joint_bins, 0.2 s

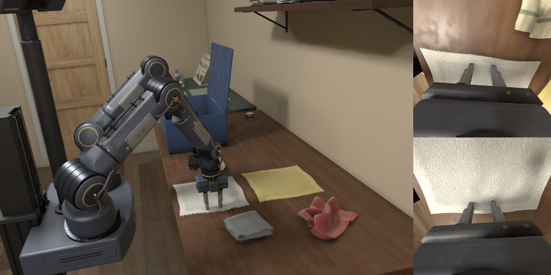R joints -35 66 -10 87 -14 38 -48, 461 46 16, 0 0 -100, 100 0 0, 39. L joints -8 50 -25 101 -2 28 84, 467 257 16, 0 0 -100, 100 -1 0, 39. Torso joints 547. Base. Camera 231 -1137 711, 18 93 -33, 97 -21 -8

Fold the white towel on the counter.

128 128 128 128 128 128 128 78 128 128 128 128 128 128 128 79 128 128 128 128
